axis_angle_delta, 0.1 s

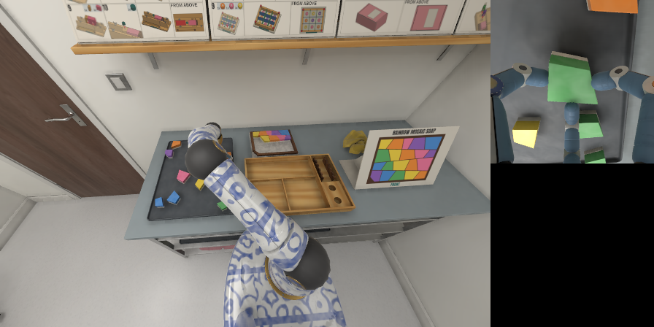R 546 250 34, 0 0 -100, -64 -76 0, 42, tips 0 -35 136, 26 16 133, -19 11 132. Base. Camera 15 147 745, 61 -4 -79, -6 -100 0

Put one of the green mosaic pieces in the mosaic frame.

position: 0.2 -0.1 2.6; gripper: 2.8; thumb: 0.0 1.0 -0.4; index: -1.1 -0.7 -0.6; middle: 0.9 -0.5 -0.5
base: 0.0 0.0 0.0
